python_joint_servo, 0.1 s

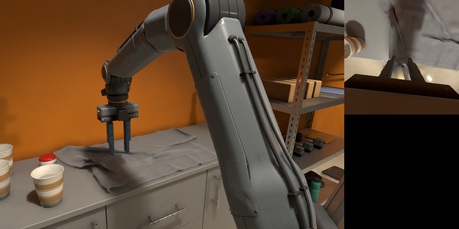R joints 45 24 90 0 66 1, 503 -429 992, 1 -1 -100, -71 -71 0, 44. Torso joints 548. Camera 190 274 1349, 17 -94 -28, -98 -19 3
arm.servo_j([0.778, 0.419, 1.563, 0.001, 1.152, 0.010])
arm.gripper.move(0.044)
torso.move(0.548)

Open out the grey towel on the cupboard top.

arm.servo_j([0.781, 0.432, 1.591, 0.001, 1.111, -0.037])
